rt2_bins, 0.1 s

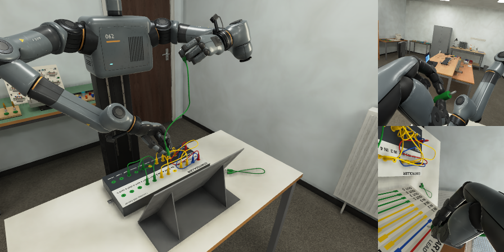R 514 -66 296, 67 30 -68, -45 89 -6, 2, tips 17 35 123, 24 50 124, 6 57 125, -13 41 58. L 517 10 615, -53 -60 -61, -56 78 -28, 1, tips 17 -33 107, 25 -55 108, 6 -45 66, -13 -42 58. Base. Camera 1104 -448 763, -68 57 -46, 63 77 2

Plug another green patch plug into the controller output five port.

0 125 126 132 128 128 128 255 128 128 128 128 128 128 128 128 128 128 128 128 131 137 118 131 116 128 255 128 128 128 128 128 128 128 128 128 128 128 128 128 128 128
